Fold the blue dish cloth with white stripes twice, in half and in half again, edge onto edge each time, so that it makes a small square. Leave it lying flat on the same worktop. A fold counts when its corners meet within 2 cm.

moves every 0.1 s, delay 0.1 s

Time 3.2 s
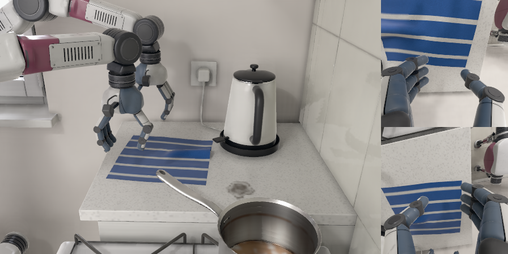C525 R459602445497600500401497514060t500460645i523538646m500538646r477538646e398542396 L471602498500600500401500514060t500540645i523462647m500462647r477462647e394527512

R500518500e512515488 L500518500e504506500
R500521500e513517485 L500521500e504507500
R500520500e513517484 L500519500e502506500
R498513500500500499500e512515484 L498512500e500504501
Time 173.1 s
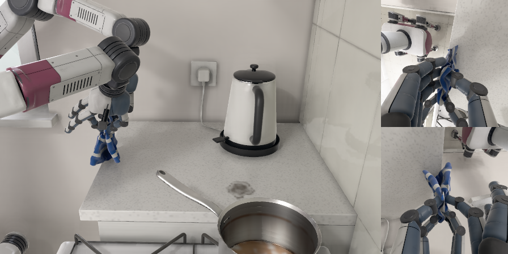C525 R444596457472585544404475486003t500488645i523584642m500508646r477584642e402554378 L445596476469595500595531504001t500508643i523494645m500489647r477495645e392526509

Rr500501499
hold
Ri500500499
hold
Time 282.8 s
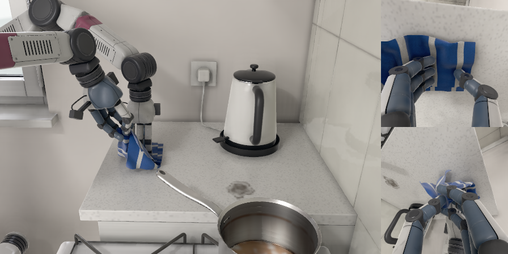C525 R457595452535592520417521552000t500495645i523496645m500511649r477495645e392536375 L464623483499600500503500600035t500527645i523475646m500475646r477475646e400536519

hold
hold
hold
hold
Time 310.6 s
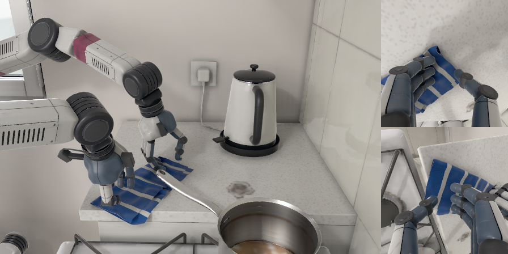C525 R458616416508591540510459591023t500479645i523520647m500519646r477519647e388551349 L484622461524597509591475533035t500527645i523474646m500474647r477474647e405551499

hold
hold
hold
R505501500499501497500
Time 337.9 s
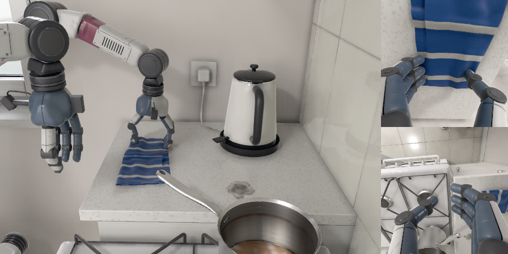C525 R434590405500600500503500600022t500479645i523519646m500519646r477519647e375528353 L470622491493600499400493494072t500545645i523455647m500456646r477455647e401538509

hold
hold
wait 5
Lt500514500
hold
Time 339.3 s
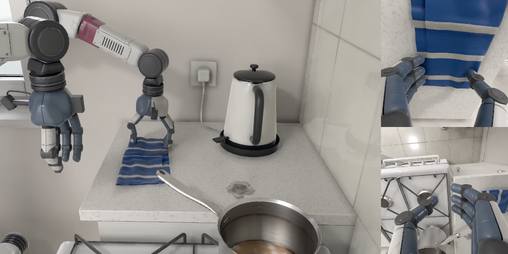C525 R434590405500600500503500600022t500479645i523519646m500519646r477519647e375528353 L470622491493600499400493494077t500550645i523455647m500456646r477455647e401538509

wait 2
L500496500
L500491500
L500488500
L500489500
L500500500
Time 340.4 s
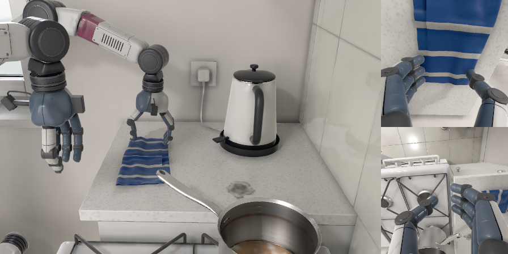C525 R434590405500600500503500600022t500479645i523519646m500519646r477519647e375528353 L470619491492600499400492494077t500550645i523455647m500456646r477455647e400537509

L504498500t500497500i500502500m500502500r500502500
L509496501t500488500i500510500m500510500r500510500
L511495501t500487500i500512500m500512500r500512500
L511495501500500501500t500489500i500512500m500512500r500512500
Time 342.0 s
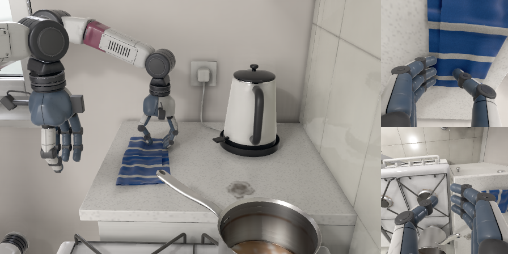C525 R434590405500600500503500600022t500479645i523519646m500519646r477519647e375528353 L475623492494600499400494493030t500525645i523477647m500477646r477477647e403543508

hold
hold
Lt500490500
hold
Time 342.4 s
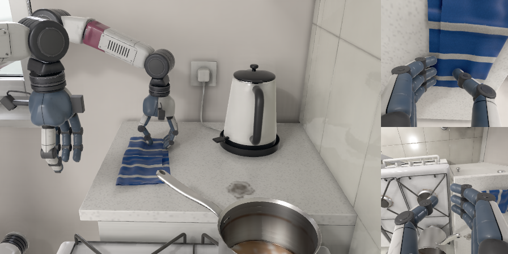C525 R434590405500600500503500600022t500479645i523519646m500519646r477519647e375528353 L475623492495600499400495493029t500524645i523477647m500477646r477477647e403543508

hold
hold
hold
hold
hold
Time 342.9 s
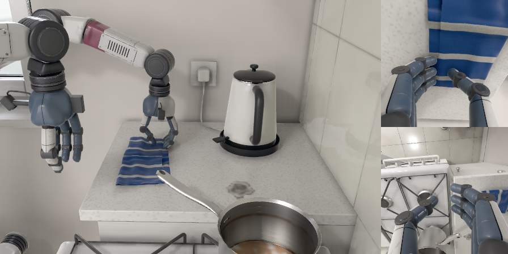C525 R434590405500600500503500600022t500479645i523519646m500519646r477519647e375528353 L475623492495600499400495493020t500515645i523477647m500477646r477477647e403543508

hold
hold
Lt500513500
hold
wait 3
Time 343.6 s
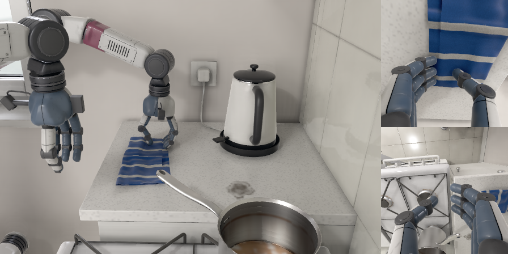C525 R434590405500600500503500600022t500479645i523519646m500519646r477519647e375528353 L475623492495600499400495493030t500525645i523477647m500477646r477477647e403543508

hold
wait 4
L500501500500500499500
L500502500
L500502500500500499500
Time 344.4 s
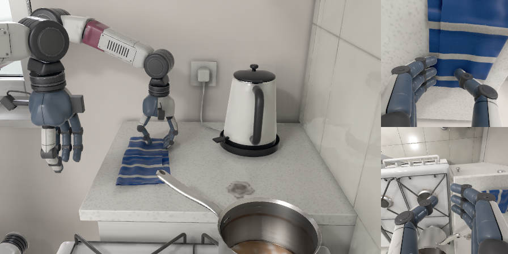C525 R434590405500600500503500600022t500479645i523519646m500519646r477519647e375528353 L475623492495600499400495493032t500528645i523477647m500477646r477477647e403542508

hold
hold
Lt500492500i500499500
hold
hold
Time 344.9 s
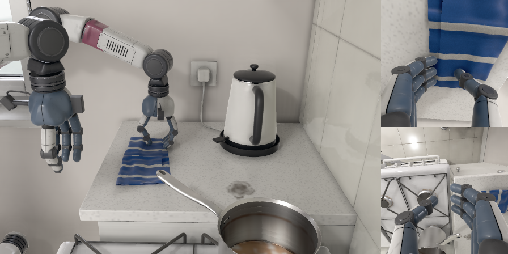C525 R434590405500600500503500600022t500479645i523519646m500519646r477519647e375528353 L475623492496600499400496493031t500526645i523478646m500478646r477477646e403542508

hold
hold
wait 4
Lt500490499
hold
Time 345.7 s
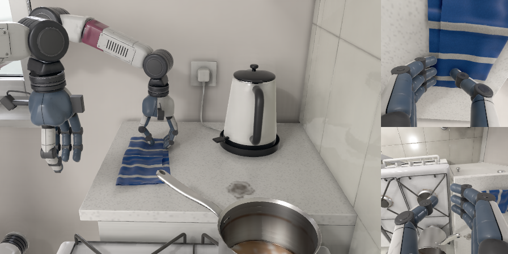C525 R434590405500600500503500600022t500479645i523519646m500519646r477519647e375528353 L475623492496600499400496493024t500519645i523477646m500478646r477477646e403542508

Lt500492500
hold
hold
hold
hold
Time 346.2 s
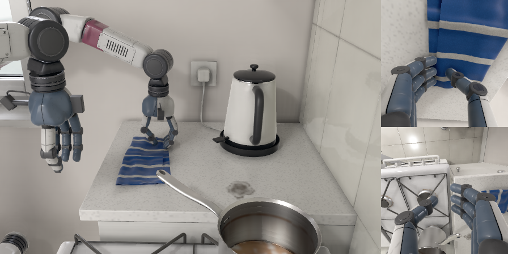C525 R434590405500600500503500600022t500479645i523519646m500519646r477519647e375528353 L475623492496600499400496493015t500510645i523477646m500478646r477477646e403542508

hold
hold
Lt500489494
hold
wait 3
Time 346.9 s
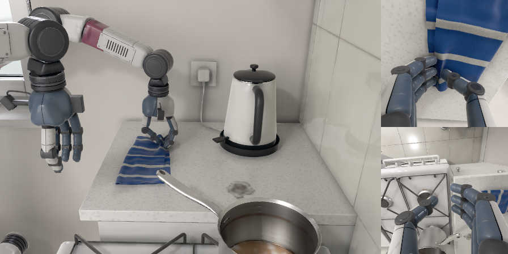C525 R434590405500600500503500600022t500479645i523519646m500519646r477519647e375528353 L475623492496600499400496493006t500501640i523477646m500478646r477477646e403542508

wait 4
Li500488500m500488500r500488500
hold
Li500489500m500488500r500488500
hold
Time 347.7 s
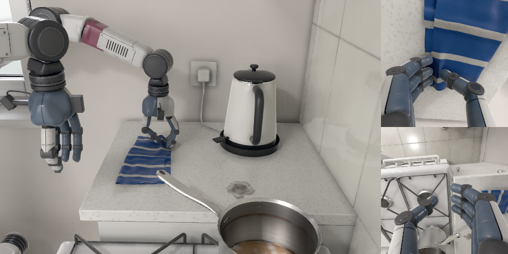C525 R434590405500600500503500600022t500479645i523519646m500519646r477519647e375528353 L475623492496600499400496493013t500500639i523468646m500469646r477469646e403542508

hold
hold
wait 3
L500495500
L500487500
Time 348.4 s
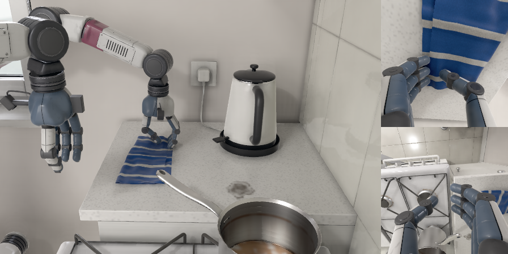C525 R434590405500600500503500600022t500479645i523519646m500519646r477519647e375528353 L475623492496600499400496493017t500500639i523465646m500465646r477465646e402541508

L500480500
L500478500
L500481500
L501487500
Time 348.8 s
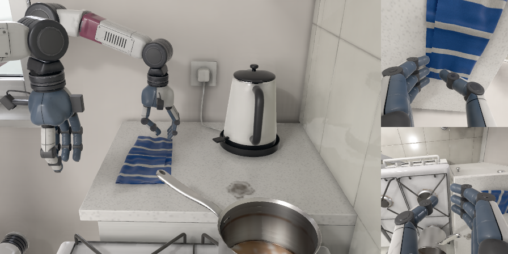C525 R434589405500600500503500600022t500479645i523519646m500519646r477519647e375528353 L475615492496600499400496493018t500500639i523465646m500464646r477464646e401539508

L501493500
hold
hold
hold
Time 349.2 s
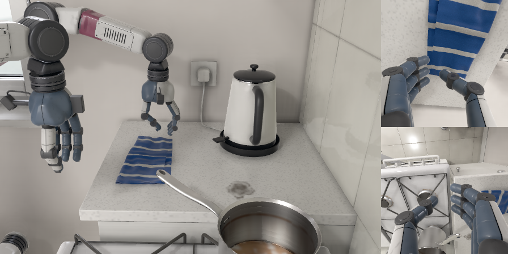C525 R434590405500600500503500600022t500479645i523519646m500519646r477519647e375528353 L475612492496600499400496493018t500500639i523465646m500464646r477464646e401538508

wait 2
R500498500 L499498500
R499498500e500503498 Le499497501
R499498500e501507497 L500498500e499497501
R500500500500500500500e503512496 Le500499501
Re504513495 Le499498502
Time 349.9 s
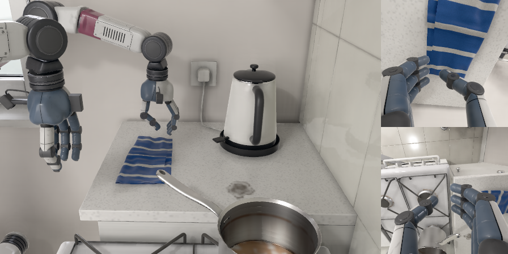C525 R434589405500600500504500600022t500479645i523519646m500519646r477519647e375530352 L474612492496600499400496493018t500500639i523465646m500464646r477464646e401538508

R499499500e505513495 L499498500e499499503
R499499500e504512497 L499498500e500500502
R501502500e505512498 L500503500e502503502
R503504500e505509499 L502505500
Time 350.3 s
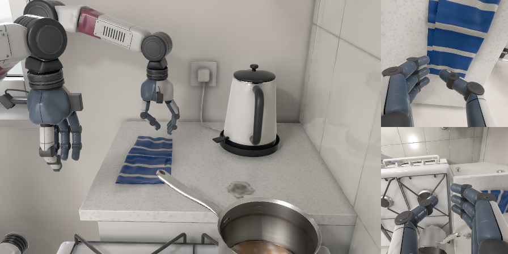C525 R434589405501600500503500600022t500479645i523519646m500519646r477519647e377535350 L474611492497600499400497493018t500500639i523464646m500464646r477464646e401537509

R500500500 L501498500
hold
hold
hold
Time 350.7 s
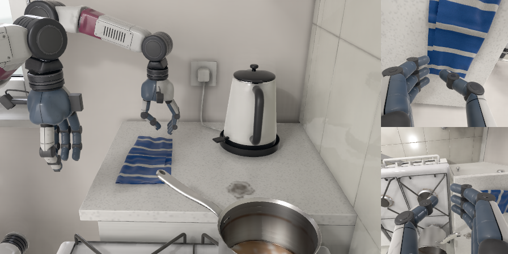C525 R434589405501600500503500600022t500479645i523519646m500519646r477519647e377537349 L475611492497600499400497493018t500500639i523464646m500464646r477464646e401537510

L501502500
hold
R499499500 Le503502511
Le505505521
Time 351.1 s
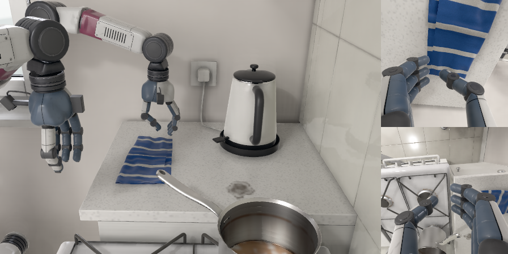C525 R434589405501600500503500600022t500479645i523519646m500519646r477519647e377537350 L475612492496600499400496493018t500500639i523464646m500464646r477464646e401538510

Le506507525
Le507509525
L499499500e508511524
Le508513523
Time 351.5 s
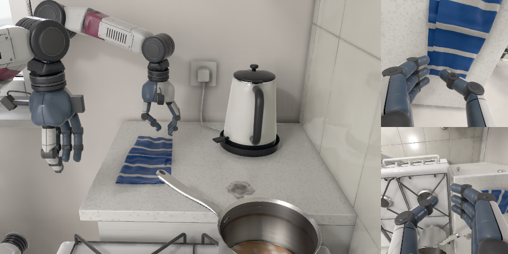C525 R434589405501600500503500600022t500479645i523519646m500519646r477519647e377537350 L475612492496600499400496493018t500500639i523464646m500464646r477464646e403540519

Re501501500 Le507514521
L500500494t500526505i500511500m500511500r500511500e507513512
L500499485500501500500e504507497
L500501475500502500500t500522504e505505485
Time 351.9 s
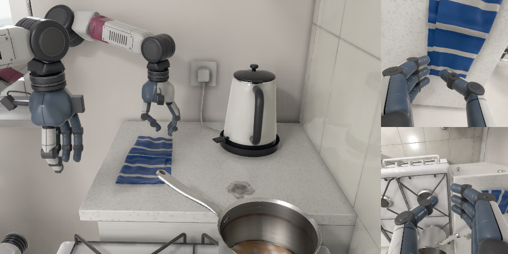C525 R434589405501600500503500600022t500479645i523519646m500519646r477519647e378538349 L475612491496600499400496493020t500504641i523467646m500466646r477466646e406546527

L501502468501503500500e506506478
L501502464501503500500m500502500r500502500e506507473
L501501463500503500500
L501502462499503500500
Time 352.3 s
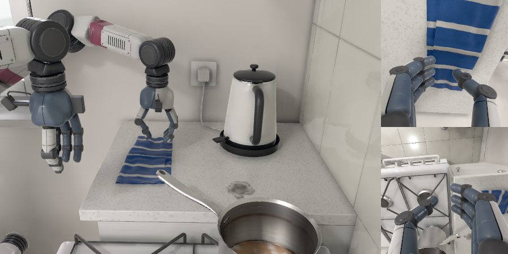C525 R434590405500600500503500600022t500479645i523519646m500519646r477519647e378538349 L475612479496600501400496497032t500525645i523475646m500475646r477475646e409548518

L501505461500504500500
L502505460500504500500
L501505460500503500500
L500505465500503500500
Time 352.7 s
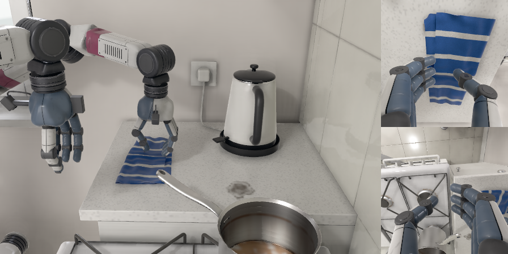C525 R434590405500600500503500600022t500479645i523519646m500519646r477519647e378538349 L475614462496600501400496502032t500525645i523475646m500475646r477475646e411554504

L500506474
L501504484
L501501494500501499500
L500500499
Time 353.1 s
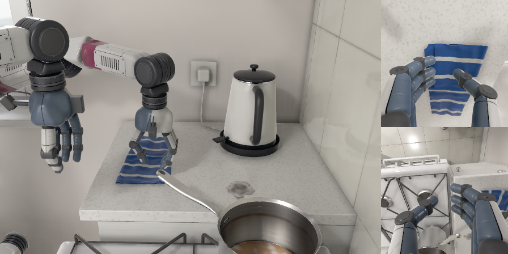C525 R434590405501600500503500600022t500479645i523519646m500519646r477519647e378538349 L475616451496600501400496505032t500525645i523475646m500475646r477475646e411560493

L500500500
hold
L502503500499499500500
L504506502499498500500
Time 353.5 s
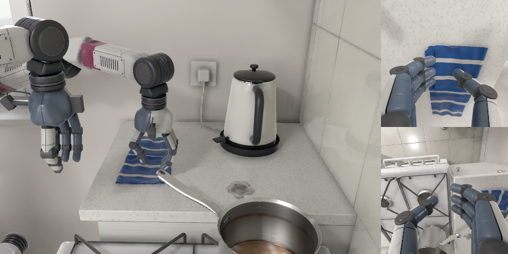C525 R434590405501600500503500600022t500479645i523519646m500519646r477519647e378537349 L475616450497600501400496505032t500525645i523475646m500475646r477475646e411560493

L505509502500497500500
L505511502500496500500
R500500500 L504511501
L503509501499498500500
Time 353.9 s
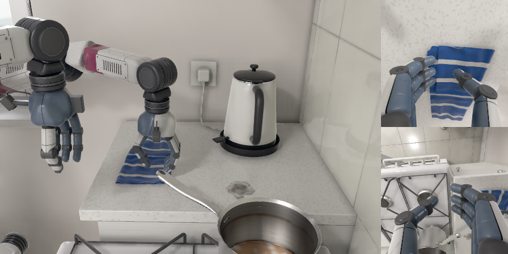C525 R434590405501600500503500600022t500479645i523519646m500519646r477519647e378538349 L477619451496600500400496501032t500525645i523475646m500475646r477475646e412563493

L501507500
L500506500500500500500
L500505500
L500504500
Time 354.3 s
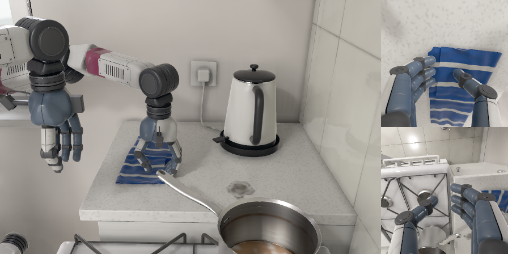C525 R434590405501600500503500600022t500479645i523519646m500519646r477519647e378537349 L478622451496600499400496500032t500525645i523475646m500475646r477475646e412564493

hold
L500502500
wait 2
Lt500492501
Lt500486501
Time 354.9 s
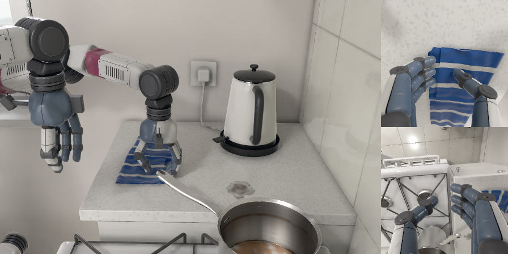C525 R434590405501600500503500600022t500479645i523519646m500519646r477519647e378537350 L478623451497600500400497500032t500525645i523476646m500476646r477476646e412564493

Lt500487500
hold
hold
hold
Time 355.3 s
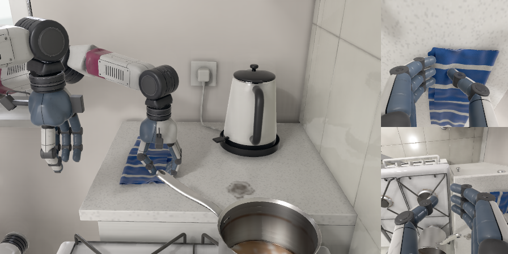C525 R434590405501600500503500600022t500479645i523519646m500519646r477519647e378537350 L478623451497600500400497500020t500513645i523476646m500476646r477476646e413564493

hold
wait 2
Li500493500m500493500r500493500
hold
L500502500
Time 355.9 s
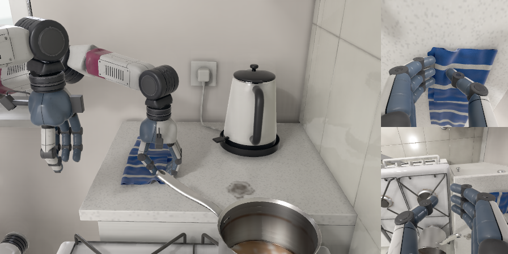C525 R434590405501600500503500600022t500479645i523519646m500519646r477519647e378537350 L478623451497600500400497500020t500512645i523473646m500474646r477474646e413564493

hold
hold
Lr500498501
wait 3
L499497500
L498491500
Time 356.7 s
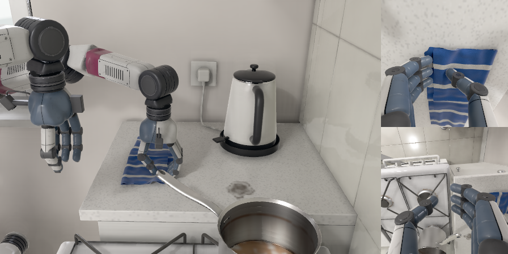C525 R434590405501600500503500600022t500479645i523519646m500519646r477519647e378537350 L478623451497600500400497500024t500512645i523470646m500470646r477471646e412564493

L497485500
L496482500
L500501500
hold
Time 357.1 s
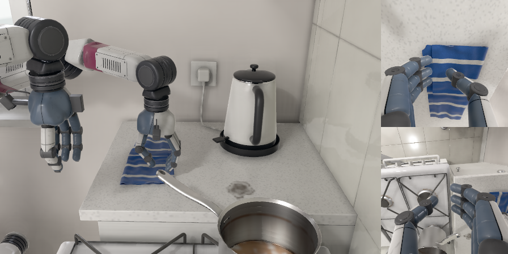C525 R434589405501600500503500600022t500479645i523519646m500519646r477519647e378537349 L477617451497600500400497500025t500512645i523469646m500469646r477469647e411561493

hold
hold
hold
L498495500
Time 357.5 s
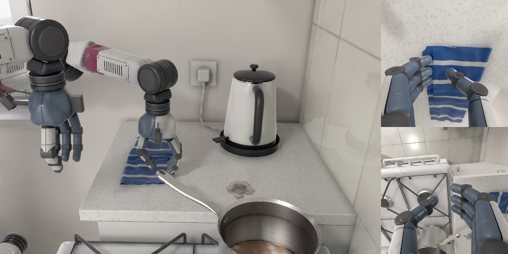C525 R434589405501600500503500600022t500479645i523519646m500519646r477519647e378537349 L477619451496600500400496500025t500512645i523469646m500469646r477469647e412562493

L497490500
L496486500500500499500
L496488501
L498494501
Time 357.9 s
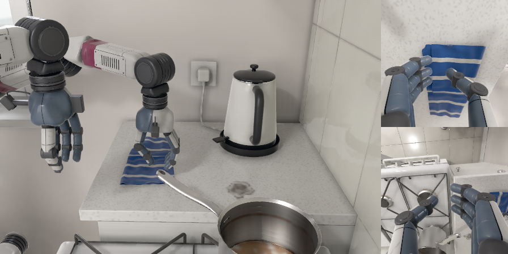C525 R434589405501600500503500600022t500479645i523519646m500519646r477519647e378537349 L476615451497600500400497500025t500512645i523469646m500469646r477469647e411559494

hold
hold
hold
L498498505500510500500t500513500i500506500m500506500r500506500
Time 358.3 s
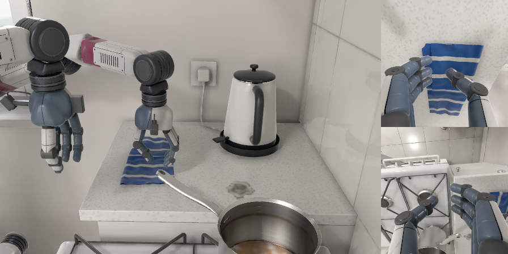C525 R434590405501600500503500600022t500479645i523519646m500519646r477519647e378537350 L476614451497600500400497500025t500512645i523469646m500469646r477469647e410558494

L495498511500520499500t500521500i500500501m500500501r500500499
L492497516499529499500r500499500
L490496519499534499500m500497500
L491496520500536499500i500499500e497487531
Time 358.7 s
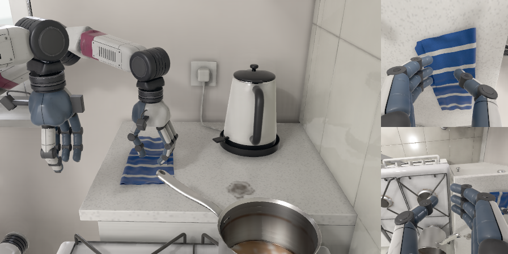C525 R434590405501600500503500600022t500479645i523519646m500519646r477519647e378537349 L473613456498600500405498532041t500529645i523470647m500470647r477470646e410553501

L491497519500534499500
L493497515500527499500
L495497510500518500500
L497499504500509500500
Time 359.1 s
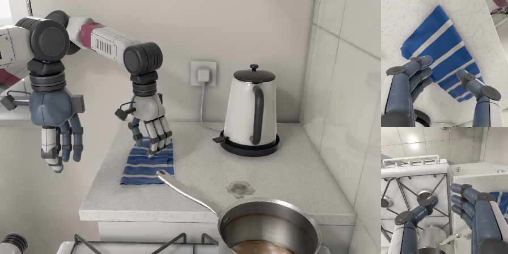C525 R434590405501600500503500600022t500479645i523519646m500519646r477519647e378538349 L470612463500600500428500570046t500532645i523469647m500469646r477469647e408548512

hold
L501500500
hold
L500500500
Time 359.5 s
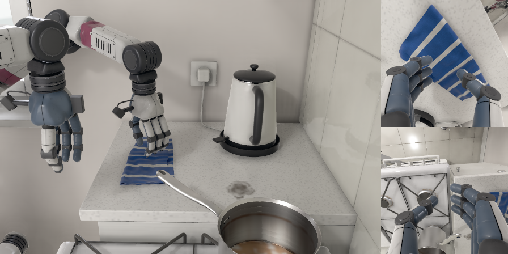C525 R434590405501600500503500600022t500479645i523519646m500519646r477519647e378538349 L470612464500600500432500573046t500532645i523469647m500469646r477469647e408547514

hold
Le496494494
Le492487484
Le489484481
Re499499500 Le488487480
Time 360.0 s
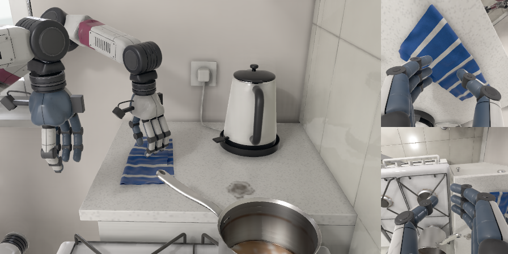C525 R434590405500600500503500600022t500479645i523519646m500519646r477519647e378538349 L470612464500600500432500573046t500532645i523469647m500469646r477469647e406545511

Le488488478
Le489491478
L500499500500500500500e489492477
Le491495482
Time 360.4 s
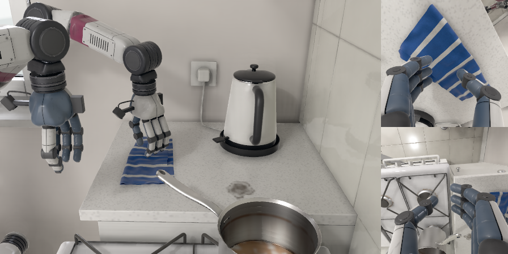C525 R434590405500600500503500600022t500479645i523519646m500519646r477519647e378537350 L470612464500600500432500573046t500532645i523469647m500469646r477469647e401540502

hold
hold
hold
R500501500 L501502500
